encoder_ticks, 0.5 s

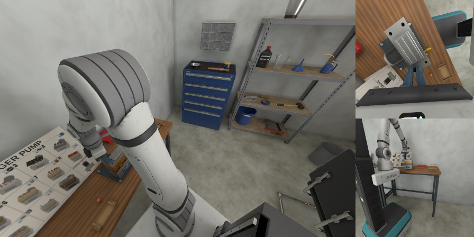R joints -9 10 123 0 46 106, 458 64 960, 0 0 -100, -99 13 0, 8. Torso joints 455. Base. Head -51 40. Camera -22 84 1496, 48 -59 -64, -77 -63 0
1944,2165,3453,2049,2572,3259,8,455,0,0,2048,1470,2505

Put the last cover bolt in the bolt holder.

1942,2163,3453,2047,2573,2654,0,455,0,0,2048,1470,2505
